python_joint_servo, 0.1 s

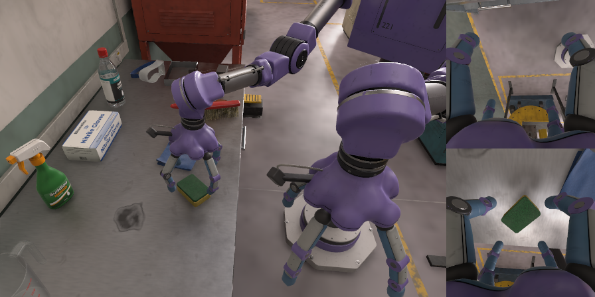R joints 56 -4 43 37 -117 -138, 784 -216 84, 7 -1 -100, -100 0 -7, 131, tips 0 -75 179, 76 0 179, 0 75 179, -75 0 179. L joints 74 -6 34 48 -141 141, 788 200 252, -2 8 -100, -13 -99 -8, 195, tips 0 110 179, 110 0 179, 0 -110 179, -110 0 179. Camera 1112 256 702, -51 -54 -67, -73 68 1
right.servo_j([0.986, -0.064, 0.746, 0.642, -2.047, -2.407])
right.gripper.move(0.131)
right.move_thumb(0.000, -0.075, 0.179)
right.move_index(0.076, 0.000, 0.179)
right.move_middle(0.000, 0.075, 0.179)
right.move_ring(-0.075, 0.000, 0.179)
left.servo_j([1.294, -0.111, 0.589, 0.839, -2.459, 2.468])
left.gripper.move(0.195)
left.move_thumb(0.000, 0.110, 0.179)
left.move_index(0.110, 0.000, 0.179)
left.move_middle(0.000, -0.110, 0.179)
left.move_ring(-0.110, 0.000, 0.179)

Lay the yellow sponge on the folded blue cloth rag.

right.servo_j([0.992, -0.064, 0.714, 0.622, -2.010, -2.418])
right.move_thumb(0.000, -0.076, 0.179)
right.move_middle(0.000, 0.076, 0.179)
right.move_ring(-0.076, 0.000, 0.179)
left.servo_j([1.294, -0.111, 0.588, 0.839, -2.458, 2.467])
